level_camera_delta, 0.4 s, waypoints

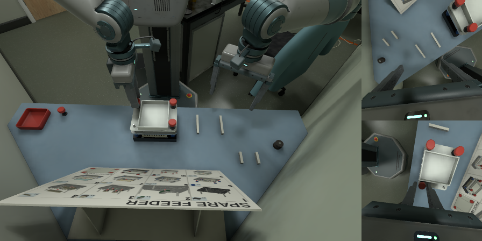R -140 466 397, 0 100 1, 4 1 -100, 33. L 180 450 398, 0 100 0, -88 0 47, 128. Base. Camera 578, 2 83 56, 100 -2 0

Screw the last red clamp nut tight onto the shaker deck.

R498485500500500500499 L500500500 B500500500
